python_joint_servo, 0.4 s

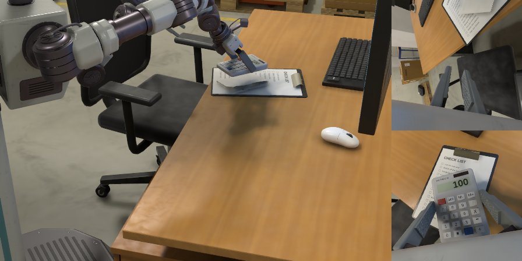R joints 101 -4 -117 54 -56 -7 -28, 755 -1 92, 60 0 -80, 0 -100 0, 99. L joints 37 10 -14 115 35 -104 -109, 643 223 148, 74 -2 -67, -67 1 -74, 24. Torso joints 569. Camera -318 -1574 913, 43 76 -50, 87 -49 0
right.servo_j([1.766, -0.065, -2.037, 0.938, -0.972, -0.125, -0.496])
right.gripper.move(0.099)
left.servo_j([0.646, 0.179, -0.244, 2.010, 0.610, -1.813, -1.899])
left.gripper.move(0.024)
torso.move(0.569)

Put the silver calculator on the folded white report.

right.servo_j([1.722, -0.123, -2.060, 0.824, -0.927, -0.096, -0.551])
right.gripper.move(0.088)
left.servo_j([0.646, 0.179, -0.244, 2.010, 0.610, -1.813, -1.900])
